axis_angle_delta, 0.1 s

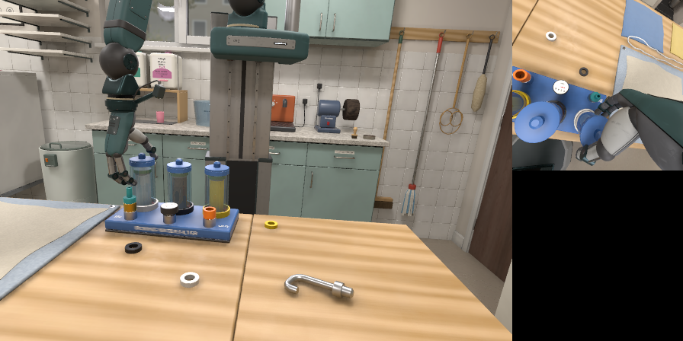R 421 -242 129, -48 35 -80, 65 -48 -59, 66, tips 16 6 125, 21 87 125, 4 88 125. Base. Camera 1137 -36 325, -96 9 -26, 8 100 5

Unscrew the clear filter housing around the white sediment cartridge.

position: -0.1 -0.1 0.1; rotation: 0.18 0.31 0.93 1.6; gripper: 5.1; thumb: -0.1 0.9 0.0; index: 0.0 -0.7 0.0; middle: 0.0 -0.4 0.0
base: 0.0 0.0 0.0
